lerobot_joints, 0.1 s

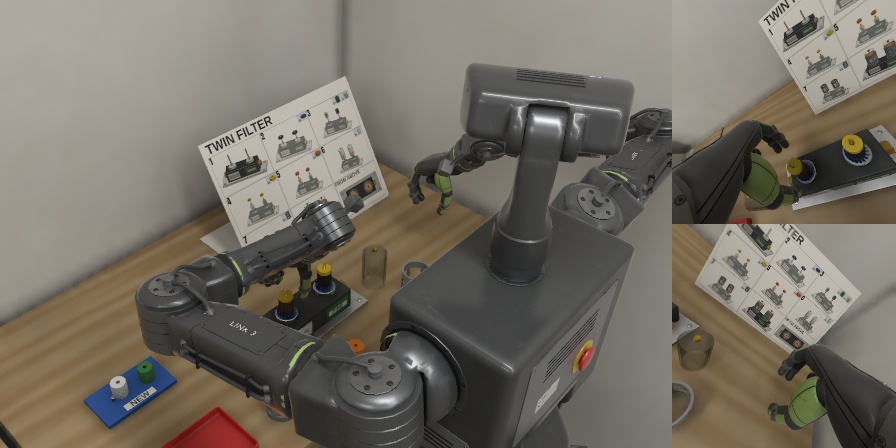R joints 109 91 -121 117 -119 47 -141, 426 -411 952, 0 1 -100, 100 -2 0, 42, tips 15 18 125, 23 75 125, 6 75 125, -10 40 66, -21 39 60. L joints 83 11 -95 105 45 -95 104, 459 -32 956, 1 0 -100, -99 -16 -1, 55, tips 15 -12 124, 24 -82 125, 7 -82 125, -10 -40 66, -22 -39 60. Torso joints 456. Base. Camera -261 610 1862, 53 -57 -62, -73 -69 1
{"right_j1.pos": 108.6, "right_j2.pos": 91.0, "right_j3.pos": -121.5, "right_j4.pos": 117.5, "right_j5.pos": -119.0, "right_j6.pos": 47.1, "right_j7.pos": -140.8, "right_grip.pos": 44, "right_thumb_x.pos": 15.0, "right_thumb_y.pos": 18.3, "right_thumb_z.pos": 124.7, "right_index_x.pos": 23.4, "right_index_y.pos": 75.3, "right_index_z.pos": 125.0, "right_middle_x.pos": 6.2, "right_middle_y.pos": 75.4, "right_middle_z.pos": 124.8, "right_ring_x.pos": -9.7, "right_ring_y.pos": 40.3, "right_ring_z.pos": 66.3, "right_little_x.pos": -21.0, "right_little_y.pos": 38.8, "right_little_z.pos": 60.0, "left_j1.pos": 83.0, "left_j2.pos": 11.3, "left_j3.pos": -94.6, "left_j4.pos": 105.1, "left_j5.pos": 45.3, "left_j6.pos": -94.9, "left_j7.pos": 103.7, "left_grip.pos": 57, "left_thumb_x.pos": 14.9, "left_thumb_y.pos": -11.8, "left_thumb_z.pos": 124.3, "left_index_x.pos": 23.6, "left_index_y.pos": -81.9, "left_index_z.pos": 125.2, "left_middle_x.pos": 6.5, "left_middle_y.pos": -82.0, "left_middle_z.pos": 125.3, "left_ring_x.pos": -9.7, "left_ring_y.pos": -40.3, "left_ring_z.pos": 66.1, "left_little_x.pos": -21.5, "left_little_y.pos": -39.2, "left_little_z.pos": 59.7, "t1.pos": 456.0, "forward.pos": 0.0, "left.pos": 0.0, "turn_left.pos": 0.0}

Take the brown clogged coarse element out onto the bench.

{"right_j1.pos": 108.6, "right_j2.pos": 90.9, "right_j3.pos": -121.4, "right_j4.pos": 117.5, "right_j5.pos": -119.0, "right_j6.pos": 47.2, "right_j7.pos": -140.6, "right_grip.pos": 44, "right_thumb_x.pos": 15.0, "right_thumb_y.pos": 18.3, "right_thumb_z.pos": 124.7, "right_index_x.pos": 23.4, "right_index_y.pos": 75.8, "right_index_z.pos": 125.0, "right_middle_x.pos": 6.1, "right_middle_y.pos": 75.4, "right_middle_z.pos": 124.7, "right_ring_x.pos": -9.7, "right_ring_y.pos": 40.4, "right_ring_z.pos": 66.3, "right_little_x.pos": -20.8, "right_little_y.pos": 38.7, "right_little_z.pos": 60.0, "left_j1.pos": 83.0, "left_j2.pos": 11.3, "left_j3.pos": -94.6, "left_j4.pos": 105.1, "left_j5.pos": 45.3, "left_j6.pos": -94.9, "left_j7.pos": 103.7, "left_grip.pos": 55, "left_thumb_x.pos": 14.9, "left_thumb_y.pos": -14.3, "left_thumb_z.pos": 124.3, "left_index_x.pos": 23.6, "left_index_y.pos": -79.5, "left_index_z.pos": 125.2, "left_middle_x.pos": 6.5, "left_middle_y.pos": -79.5, "left_middle_z.pos": 125.3, "left_ring_x.pos": -9.7, "left_ring_y.pos": -40.4, "left_ring_z.pos": 66.7, "left_little_x.pos": -20.5, "left_little_y.pos": -39.3, "left_little_z.pos": 59.3, "t1.pos": 456.0, "forward.pos": 0.0, "left.pos": -0.1, "turn_left.pos": 0.0}
